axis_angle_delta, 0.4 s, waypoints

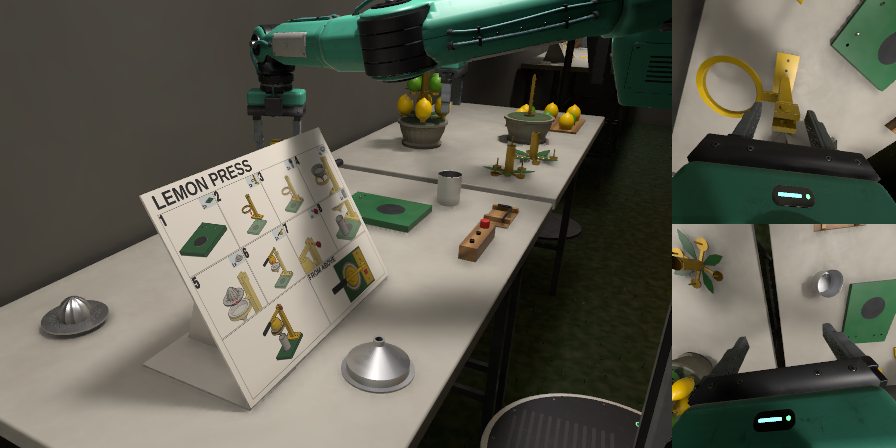R 495 -230 223, 0 0 -100, 0 100 0, 110. L 739 229 189, 0 0 -100, -94 -33 0, 64. Base. Camera 158 1221 500, 38 -84 -39, -91 -41 0

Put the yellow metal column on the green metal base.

left position: 0.0 0.0 0.1; rotation: -0.23 0.71 0.67 0.2; gripper: 2.9
base: 0.0 0.0 0.0
